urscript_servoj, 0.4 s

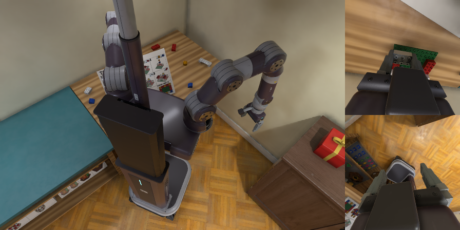R joints 47 33 31 105 1 11 -5, 287 -430 134, 0 0 -100, -67 -74 0, 94. L joints 29 65 12 77 -1 26 -143, 464 408 64, 0 0 -100, -90 43 0, 46. Torso joints 784. Base. Camera -451 -278 1148, 51 21 -83, 38 -93 0
servoj([0.8212, 0.5807, 0.5397, 1.8344, 0.0121, 0.1858, -0.0931]) # right
rq_move(0) # right
servoj([0.4980, 1.1408, 0.2025, 1.3358, -0.0092, 0.4622, -2.5012]) # left
rq_move(129) # left
set_torso([0.784])
set_base([0.000, 0.000, 0.0000])

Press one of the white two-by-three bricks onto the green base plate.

servoj([0.8223, 0.5814, 0.5397, 1.8338, 0.0156, 0.1863, -0.0975]) # right
servoj([0.4779, 1.2242, 0.2067, 1.2700, 0.0150, 0.4368, -2.5259]) # left
rq_move(156) # left
